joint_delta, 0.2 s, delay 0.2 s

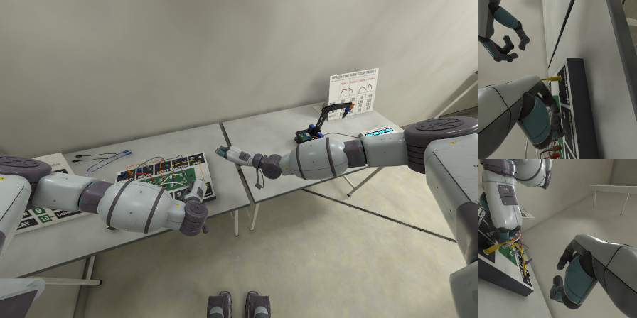R joints 87 38 -119 103 -92 -33 138, 634 75 154, 58 58 -57, -2 71 70, 6, tips 24 39 133, 26 77 135, 9 54 93. L joints 76 47 -121 127 -13 -99 58, 496 247 61, 38 71 -59, -89 45 -3, 0, tips 23 -43 133, 27 -68 137, 9 -55 79. Torso joints 547. Base. Head 0 51. Camera 132 0 741, 63 0 -78, 0 -100 0

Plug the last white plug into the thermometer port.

R502500501501501502499501t500500500i500500500m500500500 L497498496489496507506501t505481490i504520487m500500500 T499 B500500500 E500499
